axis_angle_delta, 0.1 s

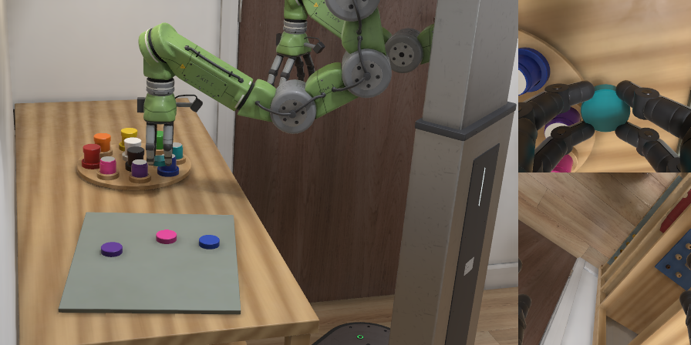R 410 -97 140, 0 0 -100, 0 100 0, 126, tips 18 -74 147, 18 74 147, -18 74 147, -18 -74 147. L 408 404 89, -1 1 -100, -64 77 1, 16, tips 20 16 145, 18 -16 145, -18 -16 145, -18 17 145. Base. Camera -798 1706 802, 54 -75 -39, -80 -60 5

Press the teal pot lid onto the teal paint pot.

right position: 0.0 0.0 0.0; rotation: 0.58 0.82 -0.02 0.1
left position: 3.3 -4.5 0.0; rotation: -0.12 -0.15 -0.98 2.6; gripper: 0.1; thumb: -0.2 -1.8 -0.8; index: 0.1 3.0 -1.6; middle: 0.1 2.8 -1.4; ring: 0.0 -3.0 -1.6
base: 0.0 0.0 0.0
